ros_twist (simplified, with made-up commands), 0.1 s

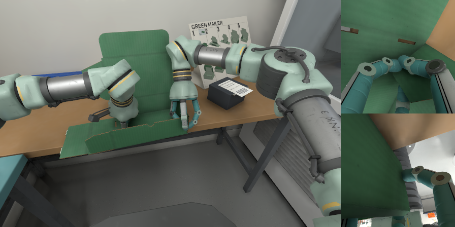R 489 -130 31, -48 0 -87, -64 -69 35, 9, tips 0 -12 140, 10 7 141, -12 7 142. L 571 75 13, 42 12 -90, 46 82 33, 1, tips 0 8 144, -2 -2 141, -14 5 147. Base. Camera 106 -15 401, 77 -13 -62, -17 -99 0

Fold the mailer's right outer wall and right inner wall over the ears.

right_twist: {linear: {x: 0.001, y: -0.002, z: -0.023}, angular: {x: 0.00, y: 0.00, z: 0.00}}
right_gripper: {position: 0.000}
right_thumb: {thumb_x: 0.000, thumb_y: 0.000, thumb_z: 0.000}
right_index: {index_x: 0.000, index_y: 0.000, index_z: 0.000}
right_middle: {middle_x: 0.000, middle_y: 0.000, middle_z: 0.000}
left_twist: {linear: {x: -0.003, y: 0.002, z: 0.002}, angular: {x: 0.00, y: 0.00, z: 0.00}}
left_gripper: {position: 0.024}
left_thumb: {thumb_x: 0.000, thumb_y: 0.000, thumb_z: 0.000}
left_index: {index_x: 0.000, index_y: 0.000, index_z: 0.000}
left_middle: {middle_x: 0.000, middle_y: 0.000, middle_z: 0.000}
cmd_vel: {linear: {x: 0.000, y: 0.000}, angular: {z: 0.00}}
